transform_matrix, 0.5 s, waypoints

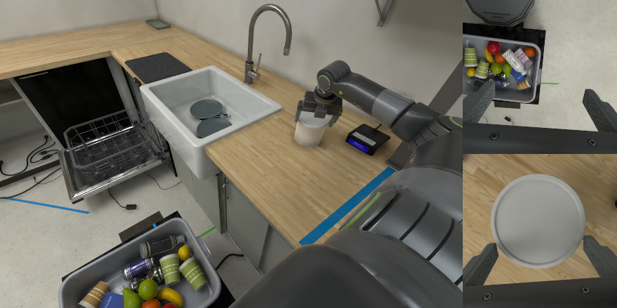R 456 -670 118, 22 -27 -94, -78 -62 0, 107. L 311 319 259, 0 0 -100, 0 100 0, 110. Camera 120 -51 575, 57 -43 -70, -60 -80 0
right matrix: 0.586 -0.781 0.217 0.456 -0.734 -0.625 -0.267 -0.670 0.344 -0.002 -0.939 0.118; gripper: 0.107
left matrix: -1.000 0.000 -0.003 0.311 0.000 1.000 0.002 0.319 0.003 0.002 -1.000 0.259; gripper: 0.110

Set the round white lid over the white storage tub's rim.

right matrix: 0.588 -0.781 0.210 0.461 -0.736 -0.625 -0.261 -0.677 0.336 -0.001 -0.942 0.116; gripper: 0.106
left matrix: -1.000 0.001 -0.001 0.311 0.001 1.000 0.001 0.319 0.001 0.001 -1.000 0.260
